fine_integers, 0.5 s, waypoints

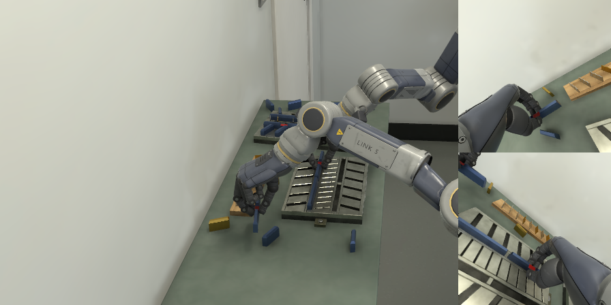R 487 9 38, 8 -3 -100, 100 0 8, 5, tips 16 35 125, 24 54 126, 6 55 126, -10 43 56, -22 41 51. L 577 281 75, 8 1 -100, -98 -17 -8, 5, tips 15 -36 124, 23 -56 126, 7 -56 125, -10 -43 56, -22 -42 51. Base. Camera 305 1344 759, 26 -85 -45, -97 -25 -8
48693,872,3826,21724,21605,595,487,1594,3492,12466,2423,5435,12571,625,5522,12597,-1045,4312,5573,-2191,4147,5076,57665,28125,7508,-23580,19857,-806,499,1504,-3611,12423,2347,-5596,12552,662,-5625,12530,-1006,-4308,5553,-2193,-4170,5061,0,0,0

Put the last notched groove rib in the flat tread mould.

48693,839,3576,21684,21606,614,1219,1573,3075,12449,2415,5887,12608,646,5945,12599,-1068,4345,5551,-2148,4144,5073,57672,28124,7569,-23581,19859,-810,0,1600,-4781,12034,2298,-5007,12343,581,-5066,12246,-1014,-4366,5535,-2156,-4184,5040,-14,6,0
